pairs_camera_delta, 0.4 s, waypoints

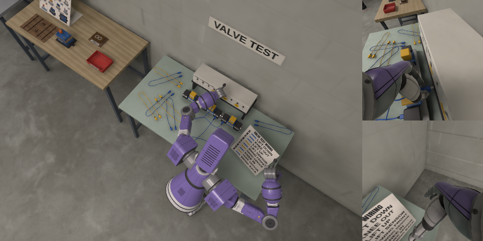R 606 331 1856, -11 -14 98, 84 52 16, 71, tips 16 -12 123, 15 105 124, 6 44 75, -10 40 66. L 299 -192 2298, 46 26 85, 83 21 -52, 1, tips 17 -36 124, 17 -59 125, 6 -45 63, -11 -43 56. Base. Camera 2198, 2 -41 -91

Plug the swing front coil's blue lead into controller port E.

R: position x=+0 y=+0 z=+0 grip=-1 thumb thumb_x=+0 thumb_y=+0 thumb_z=+0 index index_x=+0 index_y=+1 index_z=+0 middle middle_x=+0 middle_y=+0 middle_z=+0 ring ring_x=+0 ring_y=+0 ring_z=+0 | L: position x=+0 y=+0 z=+3 rotation rx=+1.4 ry=+1.5 rz=+1.3 grip=-1 thumb thumb_x=+3 thumb_y=-20 thumb_z=-8 index index_x=+2 index_y=+20 index_z=-9 middle middle_x=+0 middle_y=+0 middle_z=+0 ring ring_x=+0 ring_y=+0 ring_z=+0
